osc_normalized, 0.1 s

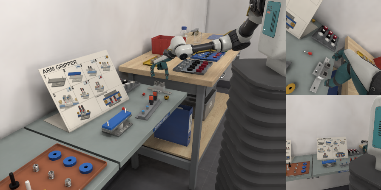R 395 -533 100, 0 0 -100, 81 -58 0, 81, tips 15 -1 125, 24 94 125, 6 94 125, -10 41 66, -21 39 60. Base. Camera 502 845 591, 0 -91 -41, -100 1 -1

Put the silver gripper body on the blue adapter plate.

[0.001, 0.001, -0.010, 0.000, 0.000, 0.000, -0.69, 0.000, 0.000, 0.000, 0.000, 0.000, 0.000, 0.000, 0.000, 0.000, 0.000, 0.000, 0.000, 0.000, 0.000, 0.000, 0.000, 0.000, 0.000]
